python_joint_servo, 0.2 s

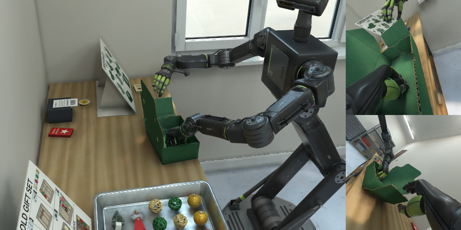R joints 28 49 -20 67 131 -70 -104, 531 -300 923, 43 55 -71, 10 76 64, 48, tips 15 37 125, 21 100 125, 4 99 125, -13 103 122, -28 100 105. L joints 70 28 -98 86 73 -31 0, 503 6 816, 3 -6 -100, -47 88 -6, 0, tips 15 -51 121, 22 -46 124, 7 -50 124, -13 -50 121, -28 -53 110. Torso joints 443. Base. Camera 806 1357 1791, -17 -85 -51, -98 19 2
right.servo_j([0.495, 0.847, -0.355, 1.175, 2.283, -1.226, -1.815])
right.gripper.move(0.048)
right.move_thumb(0.015, 0.037, 0.125)
right.move_index(0.021, 0.100, 0.125)
right.move_middle(0.004, 0.099, 0.125)
right.move_ring(-0.013, 0.103, 0.122)
right.move_little(-0.028, 0.100, 0.105)
left.servo_j([1.226, 0.492, -1.710, 1.497, 1.278, -0.544, -0.003])
left.gripper.move(0.000)
left.move_thumb(0.015, -0.051, 0.121)
left.move_index(0.022, -0.046, 0.124)
left.move_middle(0.007, -0.050, 0.124)
left.move_ring(-0.013, -0.050, 0.121)
left.move_little(-0.028, -0.053, 0.110)
torso.move(0.443)
base.move(0.000, 0.000, 0.000)

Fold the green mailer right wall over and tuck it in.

right.servo_j([0.508, 0.805, -0.343, 1.049, 2.292, -1.301, -1.903])
right.move_middle(0.004, 0.100, 0.125)
right.move_little(-0.028, 0.102, 0.103)
left.servo_j([1.215, 0.490, -1.719, 1.487, 1.279, -0.543, -0.011])
left.move_thumb(0.021, -0.080, 0.101)
left.move_index(0.019, -0.028, 0.113)
left.move_middle(0.005, -0.039, 0.119)
left.move_ring(-0.013, -0.051, 0.121)
